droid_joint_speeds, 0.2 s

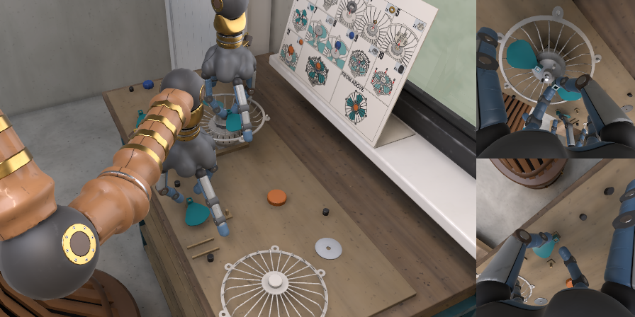R joints 76 37 -121 112 34 -87 42, 455 -150 64, 0 7 -100, 99 16 1, 27, tips 0 -23 179, 144 0 159, 0 23 179, -146 0 157. L joints 23 69 -111 87 -109 68 65, 631 14 133, -3 -2 -100, 100 -8 -3, 9, tips 0 14 179, 132 0 168, 0 -14 179, -132 0 168. Torso joints 573. Base. Camera 230 -881 819, 33 68 -65, 90 -43 0

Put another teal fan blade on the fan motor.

[0.00, -0.05, -0.05, -0.18, -0.04, 0.15, 0.00, 0.85, 0.000, 0.000, 0.000, 0.000, 0.000, 0.000, 0.000, 0.000, 0.000, 0.000, 0.000, 0.000, 0.03, -0.01, 0.00, 0.02, -0.06, -0.06, 0.04, 1.00, 0.000, 0.000, 0.000, 0.000, 0.000, 0.000, 0.000, 0.000, 0.000, 0.000, 0.000, 0.000, 0.001, 0.000, 0.000, 0.00]
